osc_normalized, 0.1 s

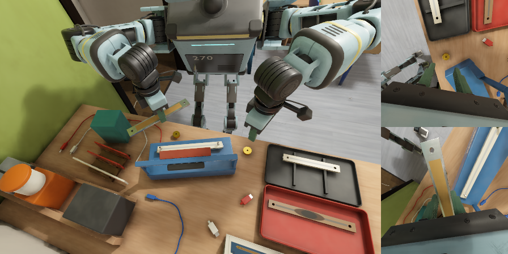R 500 -151 163, -1 0 -100, 77 64 0, 31. L 529 164 142, 0 0 -100, 83 -56 0, 45. Camera 841 56 624, -54 -17 -82, -14 98 -11

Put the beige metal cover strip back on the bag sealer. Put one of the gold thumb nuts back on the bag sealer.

[0.024, 0.080, -0.013, 0.001, -0.007, -0.100, 0.64, 0.000, 0.006, -0.007, 0.000, 0.000, 0.112, 0.18]
